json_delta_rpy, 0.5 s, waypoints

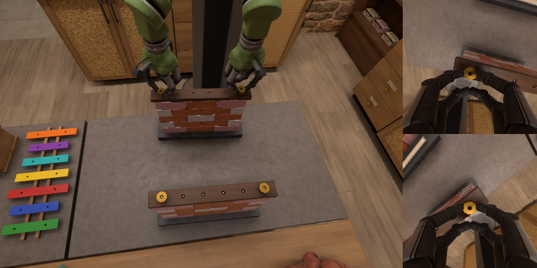R 585 -68 269, 0 0 -100, -36 -93 0, 20, tips 19 -18 145, 18 18 146, -18 6 141, -18 -5 141. L 521 159 268, 0 0 -100, 47 -88 0, 20, tips 19 18 146, 18 -18 146, -18 -5 142, -18 6 142. Base. Camera 999 124 782, -47 -8 -88, -21 98 2

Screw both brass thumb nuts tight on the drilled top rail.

{"right": {"position": {"x": 0.4, "y": -14.4, "z": 0.5}, "rotation": {"roll": 0.0, "pitch": 0.0, "yaw": 47.9}, "grip": 0.27, "thumb": {"thumb_x": 0.1, "thumb_y": -8.1, "thumb_z": 0.8}, "index": {"index_x": 0.0, "index_y": 6.9, "index_z": 0.3}, "middle": {"middle_x": 0.0, "middle_y": 12.3, "middle_z": 2.2}, "ring": {"ring_x": 0.0, "ring_y": -12.3, "ring_z": 2.2}}, "left": {"position": {"x": 9.0, "y": -9.0, "z": 0.2}, "rotation": {"roll": 0.0, "pitch": 0.2, "yaw": 41.9}, "grip": 0.28, "thumb": {"thumb_x": 0.0, "thumb_y": 9.0, "thumb_z": -0.2}, "index": {"index_x": 0.0, "index_y": -8.1, "index_z": -0.1}, "middle": {"middle_x": 0.0, "middle_y": -12.7, "middle_z": 1.7}, "ring": {"ring_x": 0.0, "ring_y": 12.2, "ring_z": 1.7}}, "base": {"forward": -0.2, "left": -0.1, "turn_left": 0.0}}
